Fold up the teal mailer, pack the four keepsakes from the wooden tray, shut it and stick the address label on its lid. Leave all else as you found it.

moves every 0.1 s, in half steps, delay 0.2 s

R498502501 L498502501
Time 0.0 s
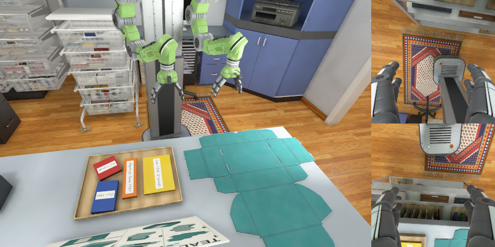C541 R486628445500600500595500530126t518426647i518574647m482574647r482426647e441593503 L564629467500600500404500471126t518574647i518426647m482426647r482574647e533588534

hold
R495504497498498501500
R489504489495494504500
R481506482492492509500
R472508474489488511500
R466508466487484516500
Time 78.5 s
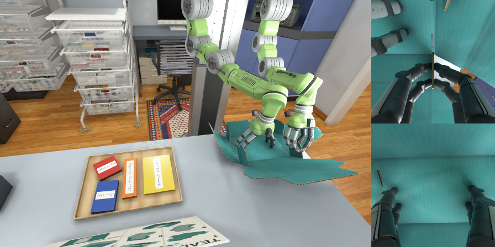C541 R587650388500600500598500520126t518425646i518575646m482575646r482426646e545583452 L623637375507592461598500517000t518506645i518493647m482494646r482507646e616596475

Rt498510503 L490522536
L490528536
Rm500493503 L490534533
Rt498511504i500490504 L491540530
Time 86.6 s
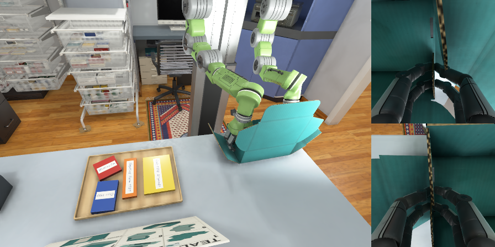C541 R562646383501600498597500523000t518494646i518507646m482503645r482491646e533585455 L620642389508590458598500518000t518507646i518494647m482496642r482508644e615602490

hold
R497538500
R497540502t501518490i500473484m500473484r500530485 Lt501478486i500533476m500530482r500465480
R497542502507498502500t501519489i500471482m500472483r500531483 L502532499t501479487i500532478m500529484r500466482
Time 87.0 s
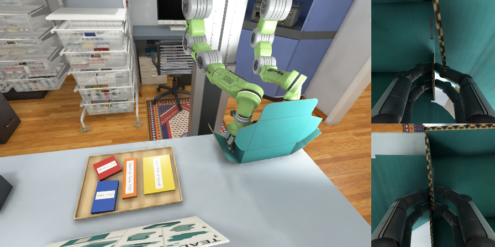C541 R562647383501600497597500523000t518494645i518507646m482503644r482490645e533585455 L620642389508591458598500518000t518506646i518494647m482496642r482508644e615602490

R497544502 L502526499m500528484r500467482
Rm500472483 L503520498t500480488i500531479m500528485
R498544504 L503514498t500484491i500525485m500522489r500475488
L503514498t500495498i500509496m500508497r500491497
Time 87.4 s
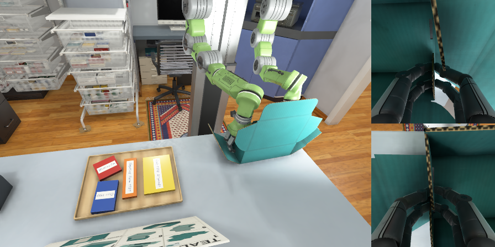C541 R562648382501600497597500524000t518494645i518507645m482502644r482490644e533585455 L620642389507591459598500518000t518506646i518494647m482496643r482508644e615602489

R497546505 Lt500501500i500499500m500501500r500499500
Lt500501500m500500499r500501500
Lt500502499i500499499m500499499r500501499
Lt500502499i500499499m500499499r500502499
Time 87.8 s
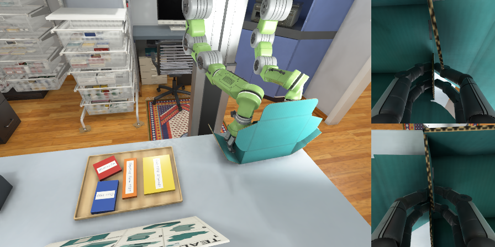C541 R563648382501600497597500524000t518494645i518507645m482502644r482490644e533585455 L620642389507592461598500517001t518508646i518492648m482494644r482509645e615601489

Lt500506500i500493499m500495500r500506500
Lt500512501i500485499m500485502r500513502
Li500487500m500483503
Li500492500m500490502r500506501
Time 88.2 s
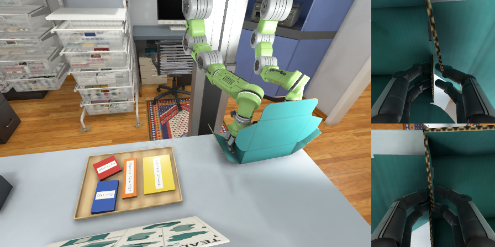C541 R563648382501600497597500524000t518494645i518507645m482502644r482490644e533585455 L620643389507593463598500517009t518513646i518488646m482490643r482513645e615601488

Lt500503500i500498500m500497501
hold
L499504496
L498478494
L498450494
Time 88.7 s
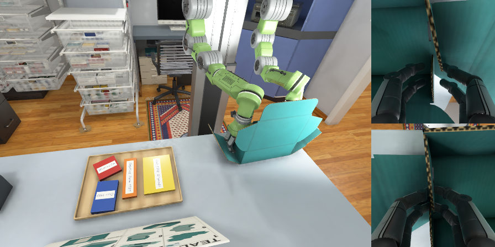C541 R563648382501600497597500524000t518494645i518507645m482502644r482490644e533585455 L620643389507593463598500517028t518522646i518477646m482478646r482522646e615601488

L498432504
L501428517501500502500t500503500i500498500m500497500r500503500e503480500
Re500518497 L512426534507500509500e507474499
L527430545515500516500t500503500i500497500m500496500r500504500
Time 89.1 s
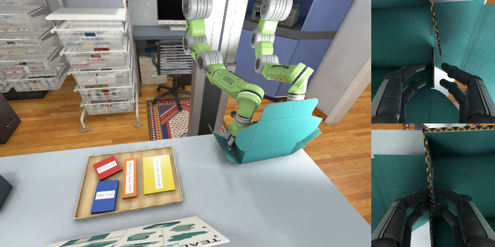C541 R563648382501600497597500524000t518494645i518507645m482502644r482490644e533585455 L620633390507593463598500517029t518522646i518478646m482478646r482522646e615597487

L555446544520502522500t500504500i500496500m500495500r500505500
L577466536523502525500
L593486531523500525500t500505500i500494500m500495500r500506500
L601504528523500525500t500503500i500497500r500503500
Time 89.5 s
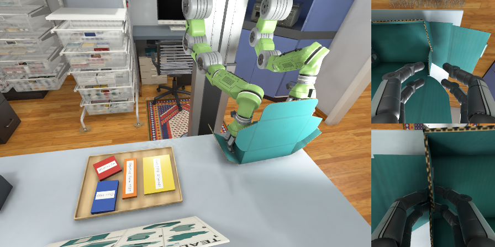C541 R563648382501600497597500524000t518494645i518507645m482502644r482490644e533587455 L625617399497595470598508517035t518526646i518475646m482474646r482526646e618591487

L603522524521500524500t500506500i500493500m500494500r500506500
L599536519520500522500i500495500
L596542519516500518500
L588538515513500513500
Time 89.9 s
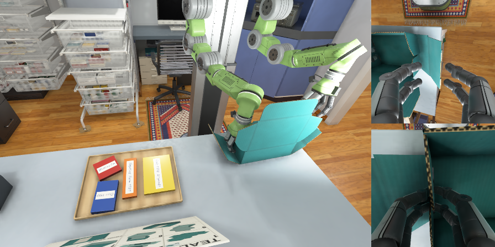C541 R563648382501600497597500524000t518494645i518507645m482502644r482490644e533587455 L645616406479597484595524519046t518531646i518469646m482469646r482531646e628581482

L555526508
L520514500503500500500
hold
hold
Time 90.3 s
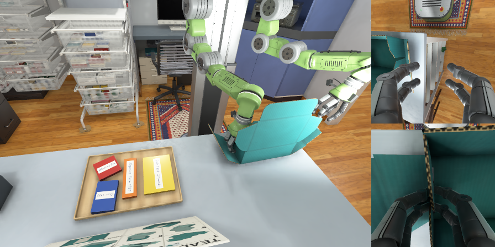C541 R563648382500600497597500524000t518494645i518507645m482502644r482490644e533587455 L662621410469595493592532521052t518534646i518466646m482466646r482534646e638577477

L496504495
hold
R495542509503500500500 L499516496
R493542511495500497500 L501540494
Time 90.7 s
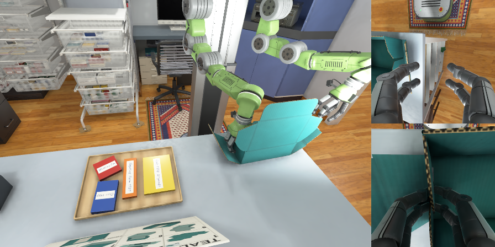C541 R563648382501600497597500524000t518494645i518507645m482502643r482490644e533587455 L662622410470595493593531521053t518534646i518466646m482466646r482534646e638578477

R493540511489500496500 L499558496500500503500
R493536513485498497500 L499560498500498503500
R493534513483498495500 L500556497500498503500
R491532512483500495500 L500558497
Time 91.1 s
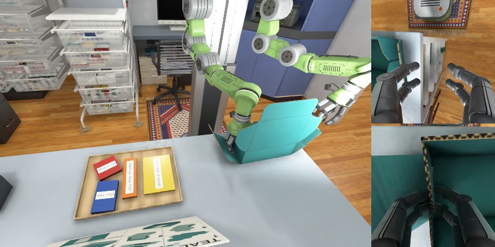C541 R563648382502600491597500523000t517494645i518507645m482502643r482490644e532589459 L662627410469595493593531521053t518534646i518466646m482466646r482534646e638581477

R491530512488500497500 L500544500498500501500
L498522501
hold
hold
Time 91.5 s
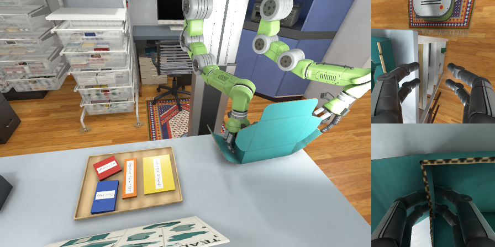C541 R563648382506597476597500523000t518494645i518507645m482503645r482490645e529594468 L662638409467594493592534522053t518534646i518466646m482466646r482534646e639587477

hold
hold
hold
L496498501
L494496502
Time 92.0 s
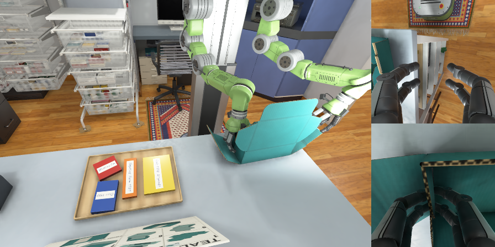C541 R563648382506597476597500524000t518494645i518507645m482503645r482490646e529594468 L662639409467594492592534522053t518534646i518466646m482466646r482534646e639587477

L495496504
hold
hold
R492530509500500500500 L493502498
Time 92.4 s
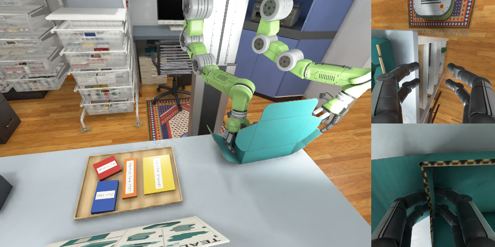C541 R563648382506597476597500524000t518494645i518507645m482503645r482490646e529594468 L662638410467594492592534522053t518534646i518466646m482466646r482534646e638587478

R493530511490500497500 L474498493500498503500
R493530513483500495500 L453492489499498506500
R493530513488500497500 L447484488499500506500
R491532512494500499500 L449476487499500506500
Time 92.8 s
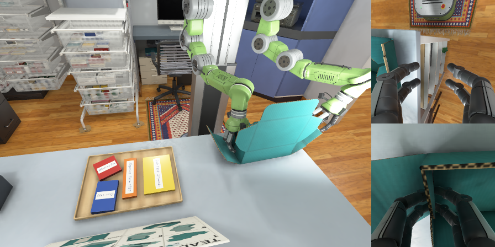C541 R563648382507596472597499523000t518494645i518507645m482503645r482490646e528595469 L659638409466594492591535522053t518534646i518466646m482466646r482534646e638587478

R493532511 L453470489499500506500
L454466490498500504500
L454466490498500504500
L449468490499500506500
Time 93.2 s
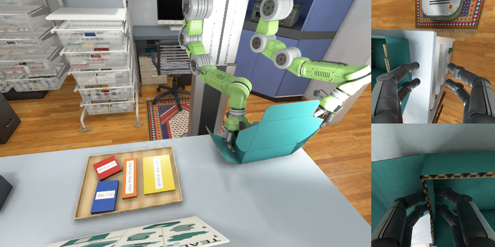C541 R563648382508595469597499523000t518494645i518507645m482503646r482490646e527596472 L650633407463592491590538522053t518534646i518466646m482466646r482534646e634585479

L446476489
L442482487500500503500
L442488485500500503500
L443492486500500503500
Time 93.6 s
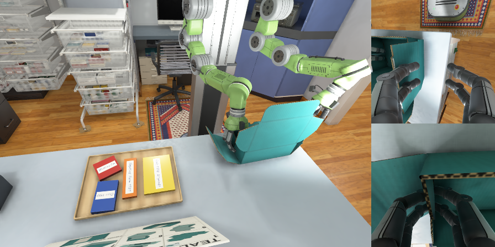C541 R563648382508595469597499523000t518494645i518507645m482503645r482490646e527596472 L639626404461591490589541522052t518534646i518466646m482466646r482534646e631582479

L442498485
L442504485
L444512483
L448518485t500502500i500496500m500497500r500503500
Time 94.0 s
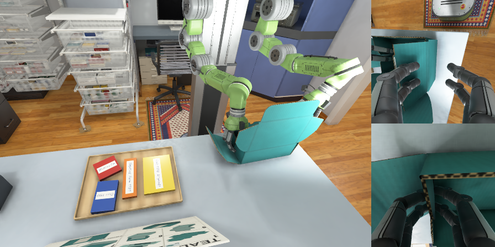C541 R563648382508595469597499523000t518494645i518507645m482503645r482490646e527596472 L628624402460591490588542522052t518534646i518466646m482466646r482534646e627581479

L456526489498500504500
L467530493498500507500t500502500i500494501m500495501
L475532497500500500500i500494501
L480530498503500488500i500495501m500497501
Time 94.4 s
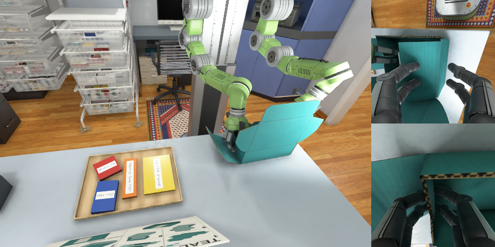C541 R563648382508595469597500523000t518494645i518507645m482503645r482490646e527596472 L618628399458590490588543522054t518536646i518466646m482465646r482536646e624583479

L483532498506500475500
L486534498507500469500t500499500i500501500m500501500r500498500
L490536500506500472500t500495500i500508499m500507499r500493500
L497538500505500478500t500489498i500518497m500517497r500484498
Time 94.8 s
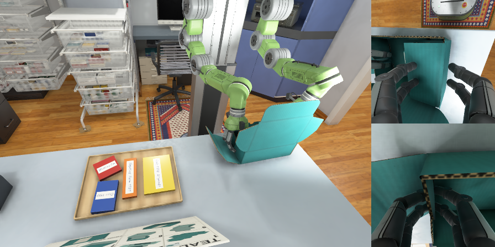C541 R563648382508595469597500523000t518494645i518507645m482503645r482490646e527596472 L615633398465593492590536522060t518536646i518461647m482463647r482537646e621586478

L503538500503500485500t500481495i500527493m500527493r500474493
L507536499503500490500t500488497i500518496m500519496r500483496
L508534501500500503500t500495499i500507498m500508498r500491498
L508532504496500514500i500501500m500502500r500494500
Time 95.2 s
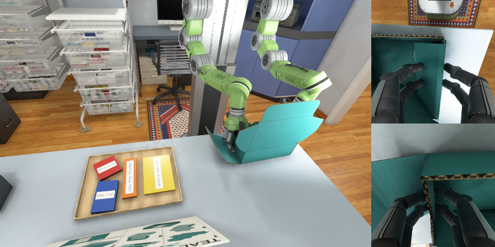C541 R563648382508595469597499523000t518494645i518507645m482503645r482490646e527596472 L615641398481598495595520524029t518524644i518478644m482478644r482523643e618588477

L506524508489500509500t500490499i500508499m500509499r500487498
L506512513480500498500i500513497m500513497r500486497
L502506519477500490500t500490498i500515496m500516496r500486496
L502506522479500489500t500492497i500517494m500518493r500485494
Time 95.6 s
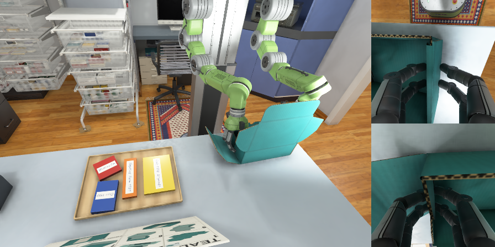C541 R563648382508595469597499523000t518494645i518507645m482503645r482490646e527596472 L616645399476597492594525523022t518519643i518481643m482482643r482517643e619591480

L503506520479500489500t500492497i500518494m500518493r500483493
L505506519479500489500t500491497i500520493m500519492r500482492
Li500521492m500519491r500481491
L505508509493502495500t500491497i500523491m500521490r500480491
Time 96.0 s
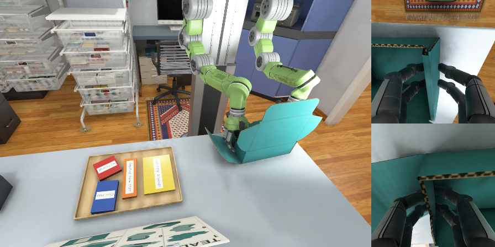C541 R563648383509595469597499524000t518495644i518507645m482503646r482491646e527596473 L617644401483595475596522520017t518515643i518481643m482484644r482516644e617596491

Lt500490496i500525490m500522489r500479490
Li500524490r500478489
Lt500491496i500522492m500521490r500479490
Lt500493497i500520493m500519491r500481491
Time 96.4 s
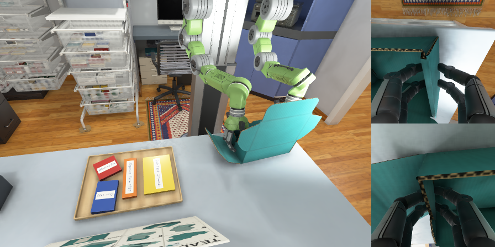C541 R563648383509595469597499524000t518495644i518507645m482503646r482491646e527596473 L617644402485595471596521519017t519514643i518481643m482484644r482515644e616598496

L505508503t500494497i500519494m500517491r500483492
Lt500495498i500518495m500516493r500484493
Li500517495r500485493
Lt500496499i500516495m500515493r500485494
Lr500486494
Lm500514493
L505512503495500497500
L504516505489500496500i500515496
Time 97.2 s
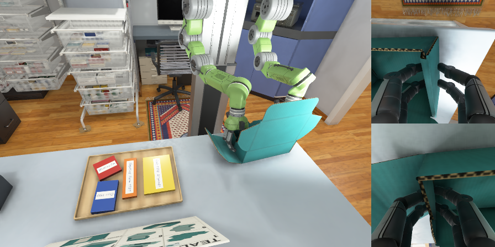C541 R563648383509595469597499524000t518495644i518507644m482503646r482491646e527596473 L617644402485595471596521519018t519514644i518480644m482484645r482516644e616598496

L505520506486502496500t499497499
L505524506487502493500
L505528506487500493500
R492530506 L503530508488500494500
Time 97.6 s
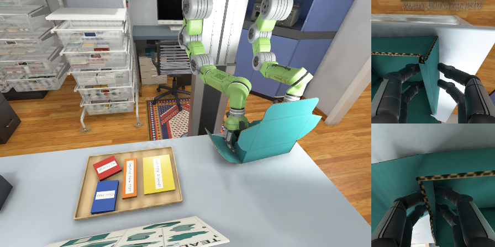C541 R563648383509595469597499524000t518495644i518507645m482503646r482491646e527596473 L617644402487593465596521517018t519514643i518479644m482484645r482515644e616599499

R492526503 Lt500496498m500513494r500488495
R496520501 L505528506m500513495
R499512498 L505528506500502497500
R500508497t500514493i500477489m500477487r500525488
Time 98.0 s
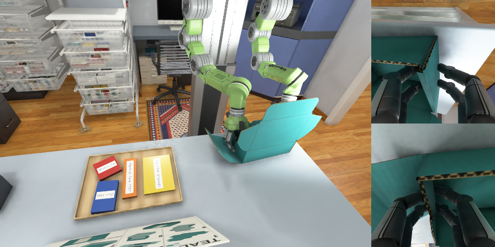C541 R563648383509595469597499524000t518495644i518507645m482503646r482491646e527596473 L617645402489590458597520516019t518514643i518479644m482484644r482515644e615601504

R500506497t500505498i500492497m500492497r500509497
Rt500499500i500501500m500501500r500499500
hold
R500508500t500498499i500501499m500501499r500499499
R500508500t500497500i500501499m500502499r500499499
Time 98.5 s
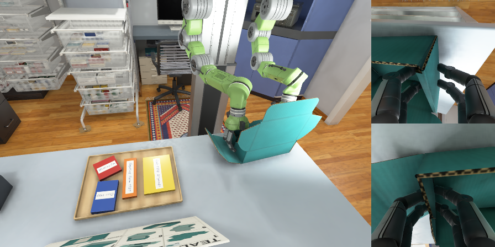C541 R563647383508595469597499523000t518494645i518508645m482504646r482489647e527596472 L617645402489590458597520516019t518514643i518478644m482484644r482515644e615601505

Rt500493501i500505500m500507500r500495500
Rt500483502i500513501m500517500r500488500
Rt500477502i500517501m500518501r500488500
Rt501475503i500511501m500513501
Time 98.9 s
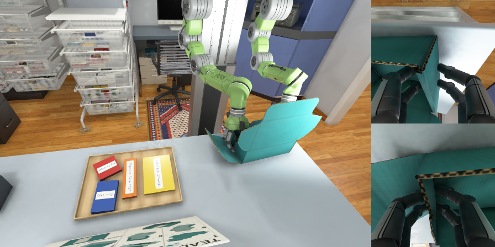C541 R563648383508595469597499523002t518493644i518511645m482507645r482487646e527596473 L617645402489590458597520516019t518514643i518478644m482484644r482515644e615601505

Rt501478503i500504501r500496500
Rt501486502
Rt500494501
Rt500505500
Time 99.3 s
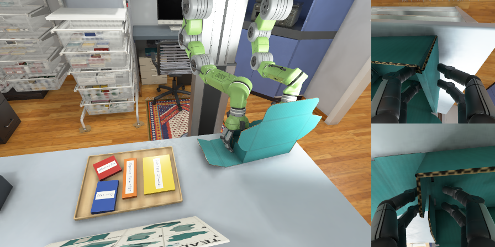C541 R563647383508595468597500523040t519469646i518525646m482524647r482475646e527596472 L617645402489590458597520516019t518514643i518478644m482484644r482515644e615601505

R500504500503498500500t500503499i500496499m500497499r500503499
R502478496514496502500t500512498i500483495m500484495r500516495
R503446495527494502500t500519495i500472489m500472489r500528489
R503422495534492504500t500522493i500472487m500472487r500529487
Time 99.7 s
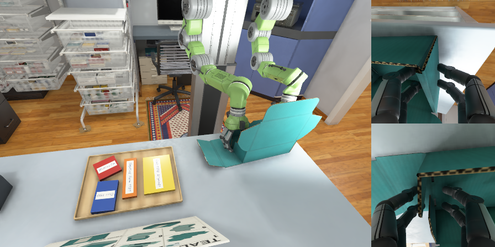C541 R563647383508595469597499523043t519466647i518525647m482524647r482475646e527596472 L617645402489590458597520516019t518514643i518478644m482484644r482515644e615601505

R503420498535492503500t500499502i500514504m500514504r500486504
R514420502526496495500t500491505i500525509m500521506r500479507
R528424506516500482500i500525509m500522506r500478507
R552448505512506467500t500498501i500509502m500508502r500492502 Li500517495
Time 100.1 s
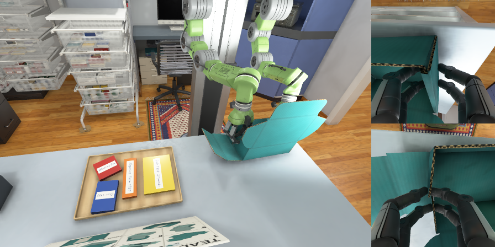C541 R563634383507599490596496528003t519484642i518503639m482508641r482492641e531584460 L617645402489590458597520516019t518514643i518479644m482485643r482516644e615601505

R577470501511510459500t500503500i500497500m500497500r500504500 L502524506
R593488498511510453500t500506500
R598498499511510453500i500495500m500492500r500506500
R595508504512512450500t500505500i500495500m500495500r500506500
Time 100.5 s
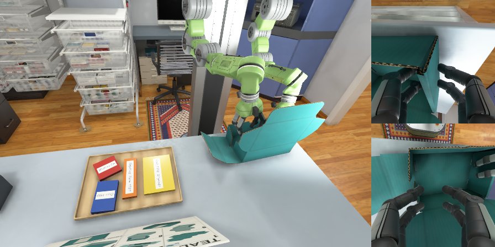C541 R573622384527596499594474524032t519476647i518524647m482526647r482474647e531577456 L617645402489590457597519516019t518514643i518479644m482484644r482515643e615601505

R591514510512512450500t500505500i500493500m500493500r500508500
R587514513512510450500t500505500i500495500r500506500
R586514516513510455500t500505500i500495500m500495500r500506500
R590520518510508464500t500505500i500495500m500495500r500506500
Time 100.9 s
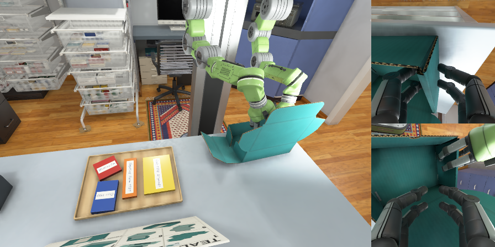C541 R591622384553585503584447515020t519482647i518518647m482519647r482481647e532580455 L617645402489590457597519516019t518514643i518479644m482484644r482515643e615601505

R594526520507504477500t500505500i500495500m500495500r500506500
R595520524503502488500t500505500i500495500m500495500r500506500
R591508525t500505500i500495500m500495500r500506500
R559506517t500505500i500495500m500495500
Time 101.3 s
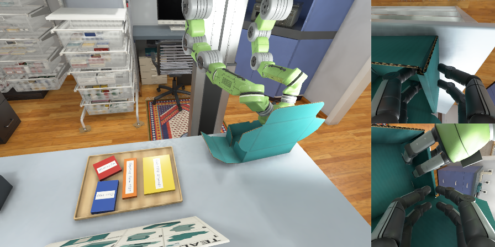C541 R609624387574567505567426505007t519489647i518512647m482513647r482489647e535585455 L617645402489590457597519516019t518514643i518479644m482484644r482515643e615601505

R525506509i500495500m500494500r500503499
Rt500506497i500491496m500491496r500510495
Rt500513494i500482491m500482491r500518491
Rt500519490i500474485m500475485r500526485
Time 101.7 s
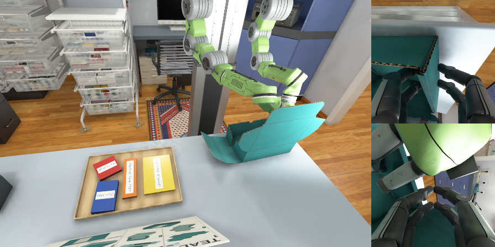C541 R624626391576564505564423504000t519494647i518508647m482508647r482494647e539585455 L617645402489590457597519516019t518514643i518479644m482484644r482515643e615601505

Rt500523486i500468479m500469480r500532479
R503504500t500522487i500469480r500531480
R504508499m500470481
Ri500468479m500469480r500531479
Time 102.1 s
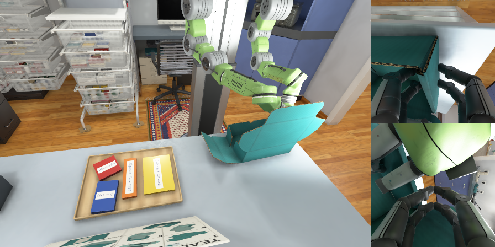C541 R624625391577564505564423504000t519496646i518506647m482506646r482496646e539586456 L617645402489590457597519516019t518514643i518479644m482484644r482515643e615601505

Ri500468480r500531480
hold
hold
Ri500469480r500530480
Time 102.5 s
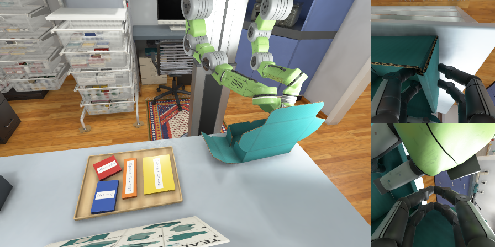C541 R624626391577564505564423504000t519497646i518506647m482506646r482496646e539586455 L617645402489590457597519516019t518514643i518479644m482484644r482515643e615601505

hold
hold
Ri500468480r500531480
hold
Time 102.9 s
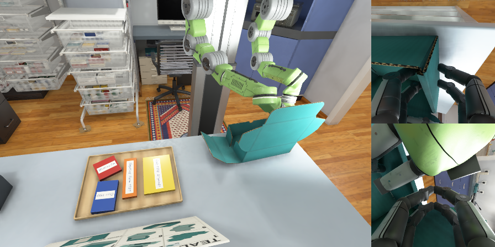C541 R624626391577564505564423504000t519497646i518506647m482506646r482496646e539586455 L617645402489590457597519516019t518514643i518479644m482484644r482515643e615601505

R498514497i500469480
R497526492500502500500r500530480
R497526490
R499524493
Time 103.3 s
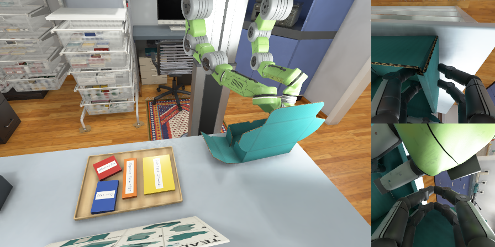C541 R624627391577564505564423504000t519497646i518506647m482506646r482496646e539586455 L617645402489590457597519516019t518514643i518479644m482484644r482515643e615601505

R499524498i500468480r500531480
R500520500
R500526500r500530480
R502530499
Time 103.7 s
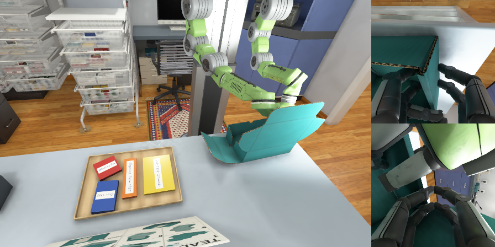C541 R624630389577564504564423504000t519497646i518506647m482506646r482497646e539587454 L617645402489590457597519516019t518514643i518479644m482484644r482515643e615601505

R502536499
R501542502i500468480r500527482
R501544502t499518489i500469481m500467480r500524484
R500544500m500467480r500521486
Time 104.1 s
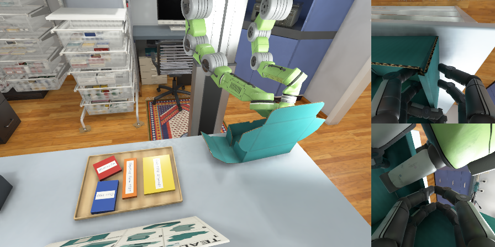C541 R624631389577563503563423505000t519498646i518507647m482509647r482501644e539587454 L617645402489590457597519516020t518515643i518479644m482484644r482516644e615601505

R500546500m500465479r500521486
R498548501t499516490i500464478m500463477r500522485
R498550501
R498550501
